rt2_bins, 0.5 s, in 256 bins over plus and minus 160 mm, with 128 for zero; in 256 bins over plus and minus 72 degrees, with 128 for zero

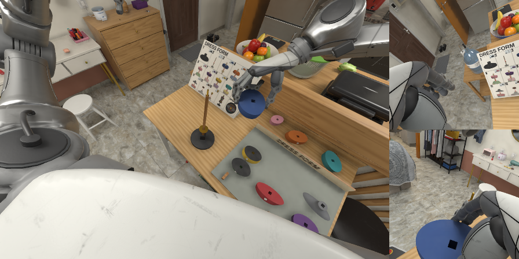R 450 -64 353, -40 -1 -91, -3 100 0, 74, tips 12 9 134, 26 99 136, 7 99 135, -11 44 71. L 570 362 524, 0 0 -100, -100 0 0, 104, tips 9 10 133, 25 -112 135, 7 -113 135, -11 -113 131. Base. Camera 121 22 661, 49 16 -86, 31 -95 0

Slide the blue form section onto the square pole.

0 132 210 156 128 128 138 108 125 111 128 128 128 128 128 128 128 128 128 128 128 129 128 128 128 128 0 128 128 128 128 128 128 128 128 128 128 128 128 128 128 128
